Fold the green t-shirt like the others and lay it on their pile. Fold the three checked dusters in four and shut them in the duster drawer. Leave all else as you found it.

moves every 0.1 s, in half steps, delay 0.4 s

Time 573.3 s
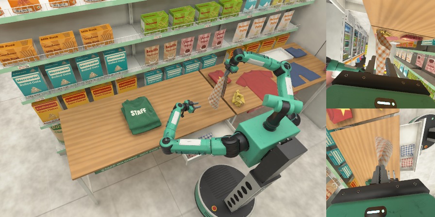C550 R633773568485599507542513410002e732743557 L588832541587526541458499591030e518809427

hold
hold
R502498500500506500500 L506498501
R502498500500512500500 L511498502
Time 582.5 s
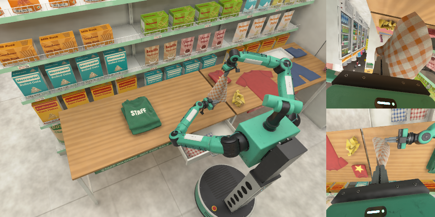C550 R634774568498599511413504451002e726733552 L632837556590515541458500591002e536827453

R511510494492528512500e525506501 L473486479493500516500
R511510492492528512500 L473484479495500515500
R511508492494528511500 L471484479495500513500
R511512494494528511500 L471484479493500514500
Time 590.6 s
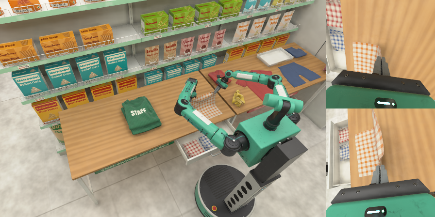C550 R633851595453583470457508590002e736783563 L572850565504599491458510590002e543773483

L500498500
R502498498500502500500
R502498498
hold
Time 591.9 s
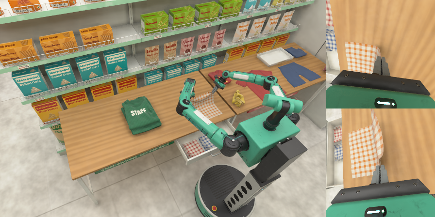C550 R631856599453583471458507590002e730785563 L570855569503600492458509590002e546778486

R523506463515498505500 L524508456514500507500
R524510458513498505500 L524512456514500507500
R524510458514500507500 L522510457513500505500
R524512456514500507500 L524510456513500505500
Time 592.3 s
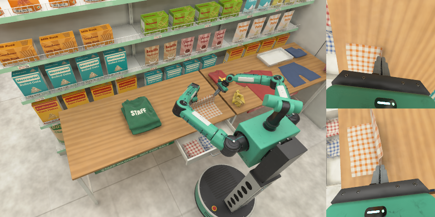C550 R635856592449585483458493590002e742782562 L574856561498600505458495590002e539772479

R524514458514500507500e531492492 L522512457516500507500
R521516461514500507500 L520516457516500507500
R521518461514500507500 L520518459514500507500
R521520461515500505500 L523522461514500507500
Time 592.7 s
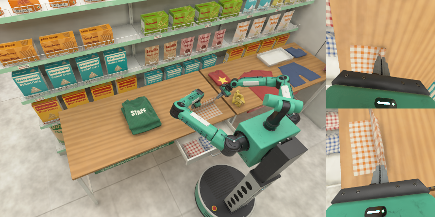C550 R640859584446583492458481589002e752780560 L579859552493599515458483589002e534770473

R519524464515500505500 L521526461514500507500
R519526464514500507500e523522491 L517528464513500505500e498516498
R517530464514500507500e532546485 L516532466514500507500
R516532468514500507500e535562483 L515532471516500507500
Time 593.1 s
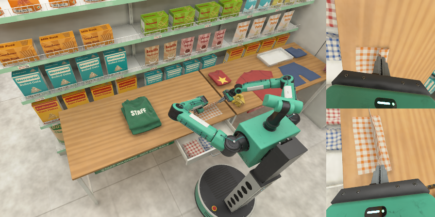C550 R644862576442581499459471587002e759778558 L583862545488596524459473587002e532770469

R515536473514500507500e533572479 L515536473516500507500
R512540477514500507500e530576476 L513540475513500505500
R509538482513500505500e524574475 L511538482511500506500
R507534486511500506500e520564476 L505534485511500506500
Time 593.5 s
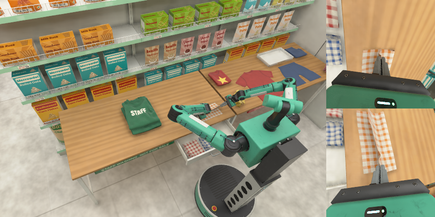C550 R649869568437577509461459582002e765782556 L588869536482592536461460583002e531774469

R506528489509500504500e514550479 L506528489
R503518493e507536486 L504518491505500503500
R502510498502502502500e503518493 L501508494
R502502498e500506498 L499502496502500500500
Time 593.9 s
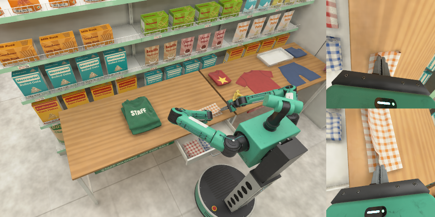C550 R651878564434573516463450578002e772797550 L590878532479587544463451579002e531782469

R500496498502500500500 L500498498
hold
hold
hold
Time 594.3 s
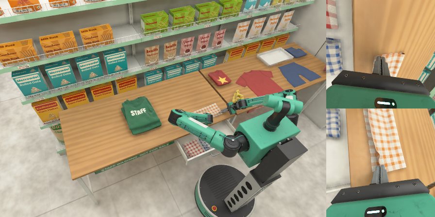C550 R652881563433571519464447577002e774805547 L591881531477585547464448577002e532786470

hold
hold
L498500498
hold
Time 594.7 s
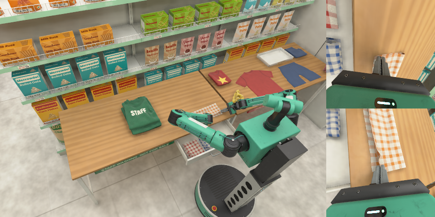C550 R652881563433572519464446576002e774805547 L591881531477585547464448577002e532786470

hold
L500498498
hold
R501498496 L502498498
R500500490e503512495 L504496497500500502500
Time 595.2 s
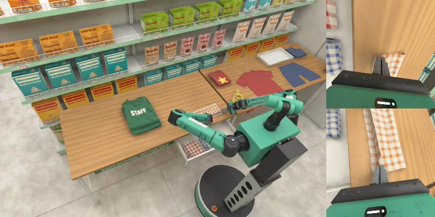C550 R652881563433572519464446576002e774805547 L590881531478585547464448577002e532786470

R500500488500500502515e504518491 L505496495500502502514
R502498489500500502510e504516491 L505496495502502500510
R503496493500502500500e503510495 L503496493500500500510
R501498494498500498500e500508498 L503498493498500498500
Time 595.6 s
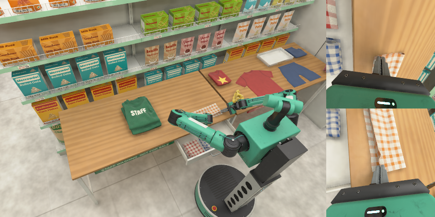C550 R652881563433572519464446576002e774805547 L591881531477585547464448577002e532786470

R500498492495500497500e498504500 L503498493495500497500
R504500489493500497500 L504500489493500497500
R505500485491500496506 L505500485493500497500
R507498482491500496500 L507500482491500496500
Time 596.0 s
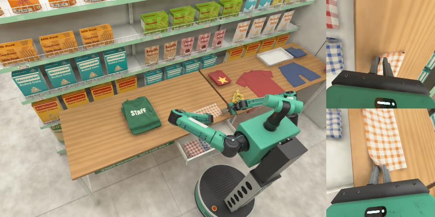C550 R652881561433572519465446577012e776808545 L591881530477585547464448577014e532786470

R508500480491500496497 L507500482491500496500
R508500480493500495500 L509498482491500496500
R507496482493500495500 L508496480493500495504
R507492482491500496503 L508492480493500495500
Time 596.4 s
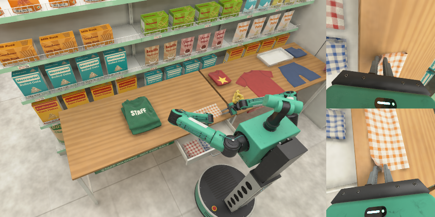C550 R653881559434574515463451579018e776808545 L592881528479588544463452580014e532786470

R507482482493500493509 L507482482491500496506
R507470484493502487500 L506470489489500496500
R504458489495502483508 L507458496487500495508
R497448495498496482500e478464523 L507448505487498495500
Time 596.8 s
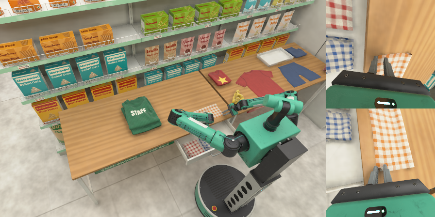C550 R655881555437577510462458582015e776807545 L594881524483591537462459583018e531785469

R494442501502488481506e471458526 L509442513487498495506
R495440505506486478500e467458527 L512440518489500494500
R495446507505484476504 L515446522489500494504
R496452511505484476500 L515452525487500495500e516468517
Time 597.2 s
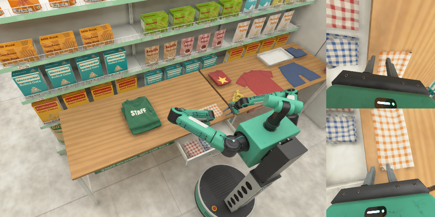C550 R656875553445583507459466584032e776803547 L596874523486595529460468586032e531780469

R496466509504486481500 L513466522489500494500e516476517
R498482502
R500494498 L502496500
hold
